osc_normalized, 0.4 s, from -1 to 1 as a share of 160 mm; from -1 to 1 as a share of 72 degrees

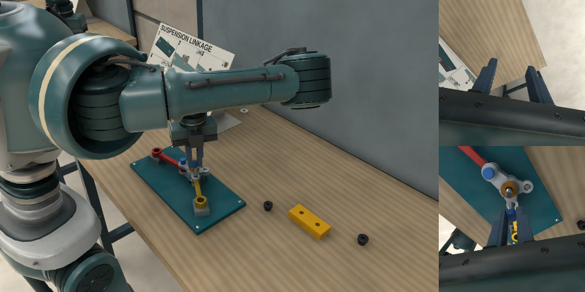R 327 -144 104, 0 1 -100, 79 -61 0, 14. L 329 313 278, 0 0 -100, -57 82 0, 46. Base. Camera -222 -638 687, 65 49 -59, 60 -80 -1

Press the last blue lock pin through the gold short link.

[0.003, -0.006, -0.035, 0.000, 0.000, 0.000, 0.99, 0.000, 0.000, 0.000, 0.000, 0.000, 0.000, 0.17, 0.000, 0.000, 0.000]
